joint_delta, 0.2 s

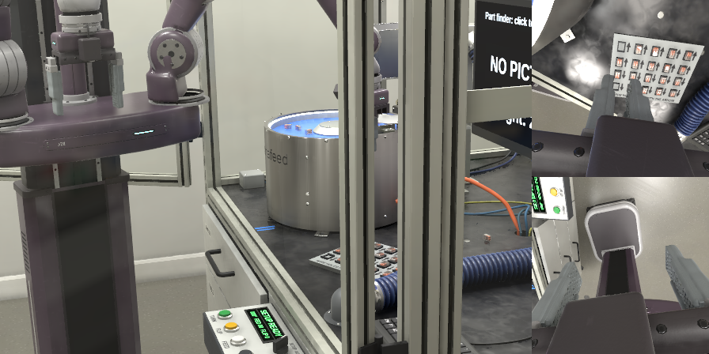R joints -19 -2 9 117 0 55 19, 337 -93 402, 0 0 -100, 0 -100 0, 94. L joints 57 24 28 94 0 34 44, 278 519 227, 1 0 -100, 98 20 1, 16. Torso joints 777. Base. Camera 1789 -535 673, -85 46 -27, 48 88 -4

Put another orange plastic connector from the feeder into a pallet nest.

L511485493507493520585500 B500500500
